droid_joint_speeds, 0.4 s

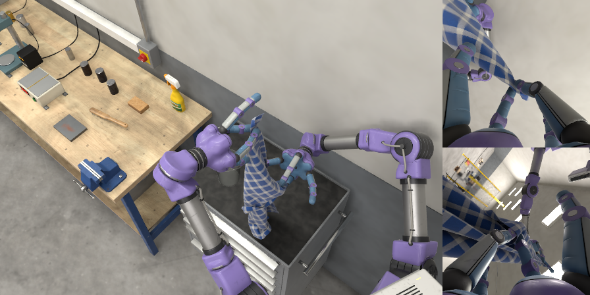R joints -35 133 95 9 124 7, 518 -273 392, -9 96 27, -3 -27 96, 0, tips 0 -8 181, 115 0 177, -1 8 183, -115 0 177. L joints 114 -16 20 -136 115 8, 596 -203 710, -21 -95 -25, 98 -21 -5, 1, tips 0 9 181, 116 0 177, -1 -11 183, -116 0 177. Camera 166 390 1640, 40 -43 -81, -80 -60 -7

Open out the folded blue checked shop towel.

[0.31, 0.06, -0.17, -0.37, -0.27, 0.64, 1.00, 0.000, 0.000, 0.000, 0.000, 0.000, 0.000, 0.000, 0.000, 0.000, 0.000, 0.000, 0.000, 0.00, 0.00, -0.01, 0.00, 0.00, -0.01, 1.00, 0.000, 0.000, 0.000, 0.000, 0.000, 0.000, 0.000, 0.000, 0.000, 0.000, 0.000, 0.000]
